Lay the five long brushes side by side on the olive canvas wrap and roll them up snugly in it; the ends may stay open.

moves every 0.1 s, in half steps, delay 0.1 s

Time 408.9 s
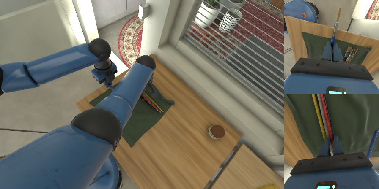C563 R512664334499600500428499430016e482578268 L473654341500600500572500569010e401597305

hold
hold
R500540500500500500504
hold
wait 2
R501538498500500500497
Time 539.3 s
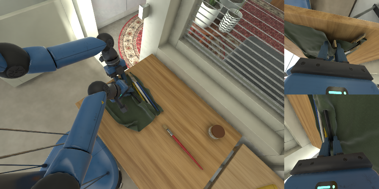C563 R500662336549577541441564451015e462595238 L490664346532587462577500564026e414593320

hold
hold
hold
hold
hold
hold
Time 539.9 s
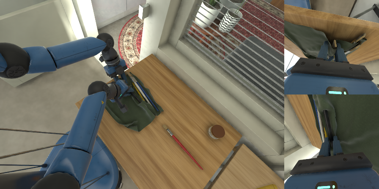C563 R500662336549577541441564451015e462595238 L490664346532587462577500564026e414593320

hold
hold
hold
hold
hold
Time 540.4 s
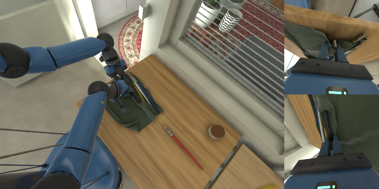C563 R500662336549577541441564451015e462595238 L490664346532587462577500564026e414593320

hold
hold
hold
hold
hold
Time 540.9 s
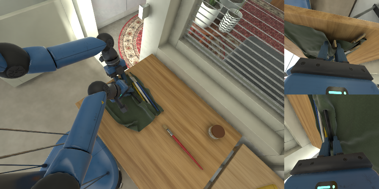C563 R500662336549577541441564451015e462595238 L490664346532587462577500564026e414593320

hold
hold
hold
hold
hold
hold
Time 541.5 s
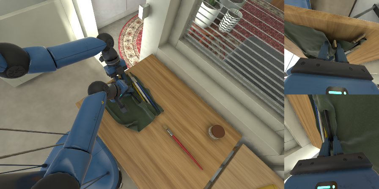C563 R500662336549577541441564451015e462595238 L490664346532587462577500564026e414593320

hold
hold
hold
hold
hold
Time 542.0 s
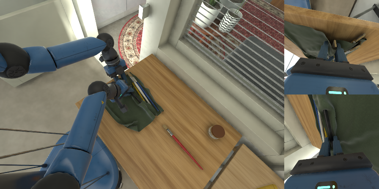C563 R500662336549577541441564451015e462595238 L490664346532587462577500564026e414593320

hold
hold
hold
hold
hold
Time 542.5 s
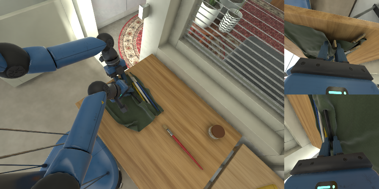C563 R500662336549577541441564451015e462595238 L490664346532587462577500564026e414593320

hold
L502544501
L504546501
L504546501
L500548500
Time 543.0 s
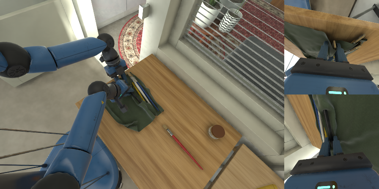C563 R500662336549577541441564451015e462595238 L491665346532587462577500564026e415592320

hold
hold
hold
hold
L500542500
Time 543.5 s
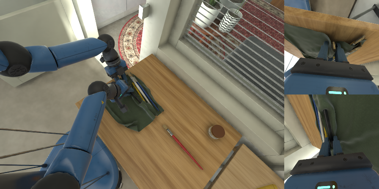C563 R500662336549577541441564451015e462595238 L491666347532587462577500564026e415592321

hold
L500542500
hold
hold
hold
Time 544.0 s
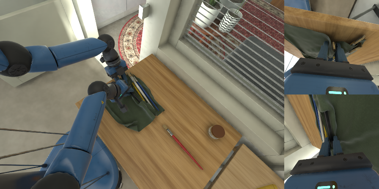C563 R500662336549577541441564451015e462595238 L491666347532587462577500564026e415592321

L500544500
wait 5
R500536500
R500534500
R500532500
R500528500
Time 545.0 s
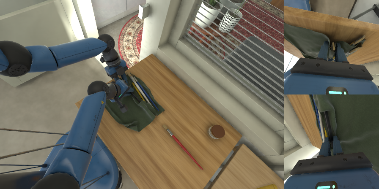C563 R500662336549577541441564451015e462595238 L491666347532587462577500564026e415592321

L500546500500500500500
hold
hold
R502538501501502498494
R502538501501502498494
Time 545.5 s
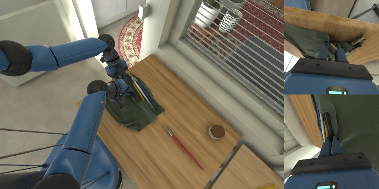C563 R500660336549577541441563450011e462596237 L491666347532587462577500564026e416592321

R502538501502502501494
hold
hold
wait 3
R502534501
R501530503
